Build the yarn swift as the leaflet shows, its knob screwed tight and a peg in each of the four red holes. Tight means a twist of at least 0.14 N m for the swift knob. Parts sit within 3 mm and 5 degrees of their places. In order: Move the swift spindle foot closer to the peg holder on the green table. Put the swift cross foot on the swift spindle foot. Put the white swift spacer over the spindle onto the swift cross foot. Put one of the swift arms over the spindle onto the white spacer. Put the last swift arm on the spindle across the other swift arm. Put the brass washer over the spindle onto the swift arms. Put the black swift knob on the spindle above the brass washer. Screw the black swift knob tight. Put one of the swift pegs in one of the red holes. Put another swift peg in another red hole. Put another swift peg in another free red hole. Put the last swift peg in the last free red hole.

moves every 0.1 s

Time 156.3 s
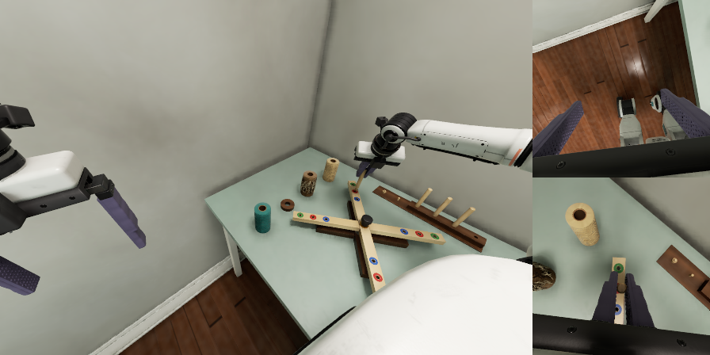C539 R592609388512590542596500472013e621535295 L431571284501600500587499550128e385508224 E470539

R500507499
R500506500
R500506501
R500506500
R500507499
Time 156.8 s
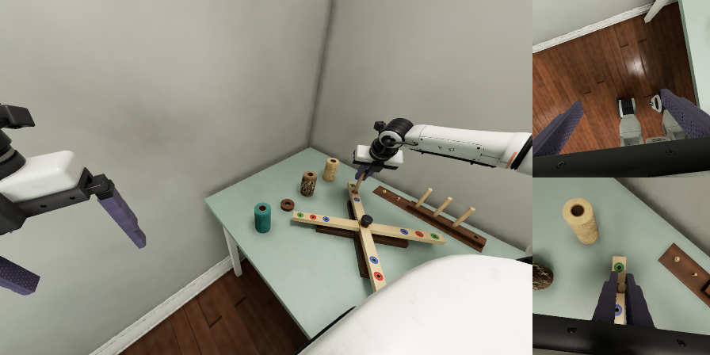C539 R592612388512590542596501472013e621536295 L431571284501600500587499550128e385508224 E470539

R500507499
R500505499
hold
hold
R500496499
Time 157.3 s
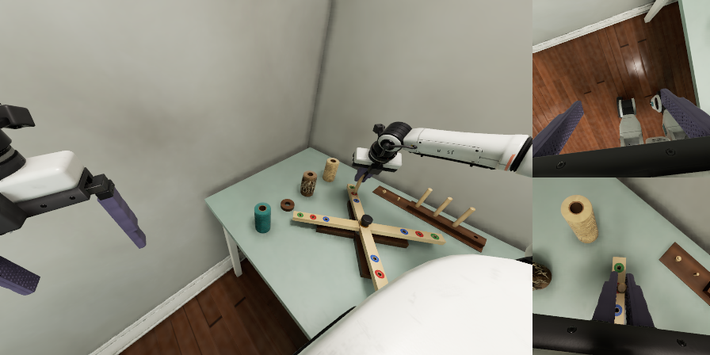C539 R593614387512590543596500472013e621536295 L431571284501600500587499550128e385508224 E470539

R500492499
R500489500
R500488501
R500488501
R500489500
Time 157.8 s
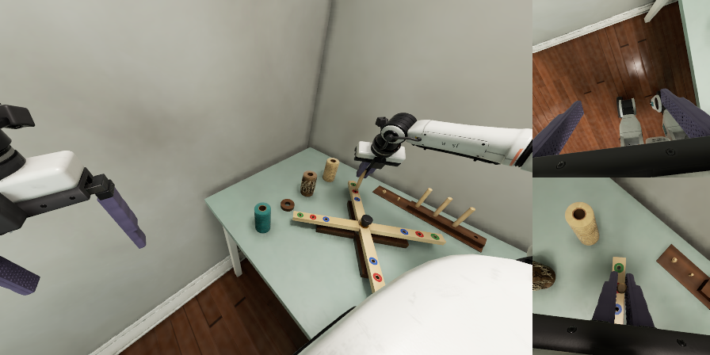C539 R592608387512590542596500472013e621535294 L431571284501600500587499550128e385508224 E470539

R500494500
hold
R500500501
hold
R500500500
R500504500
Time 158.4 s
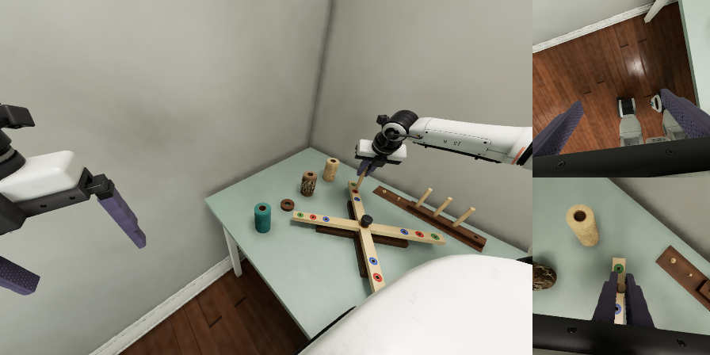C539 R593607388512590542596501472013e621535294 L431571284501600500587499550128e385508224 E470539

R500508500
R500508500
R500508499
R500508499
R500509500
